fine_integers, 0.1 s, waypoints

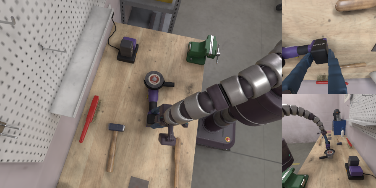R 616 316 99, 25 4 -97, -17 99 -1, 66. Camera 679 521 1074, 4 -35 -94, -98 -22 4
61569,31551,9949,-2508,28775,217,6561

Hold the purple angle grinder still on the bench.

61728,31511,9171,-2553,28650,291,6561
